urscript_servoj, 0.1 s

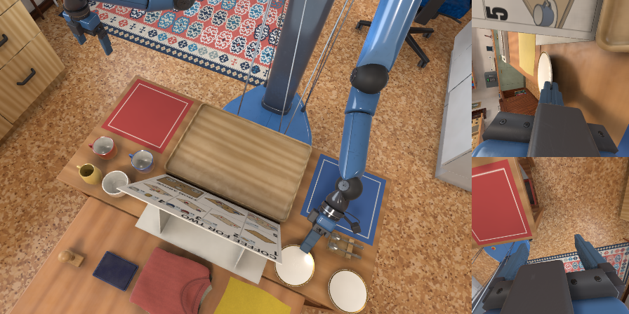R joints 49 29 83 0 -112 -49, 421 -601 178, 0 0 -100, 0 -100 0, 94. L joints 14 25 47 48 -28 -149, 725 294 44, 80 -16 -57, -56 11 -82, 3. Torso joints 704. Base. Camera 937 87 926, -41 -11 -91, -40 91 7
servoj([0.8477, 0.4982, 1.4547, -0.0003, -1.9532, -0.8476]) # right
rq_move(0) # right
servoj([0.2386, 0.4415, 0.8130, 0.8315, -0.4815, -2.5971]) # left
rq_move(247) # left
set_torso([0.704])
set_base([0.000, 0.000, 0.0000])

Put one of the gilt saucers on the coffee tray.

servoj([0.8482, 0.4977, 1.4555, 0.0001, -1.9534, -0.8480]) # right
servoj([0.2412, 0.4087, 0.8954, 0.7747, -0.5159, -2.5320]) # left
rq_move(254) # left
set_base([0.000, 0.000, -0.0001])
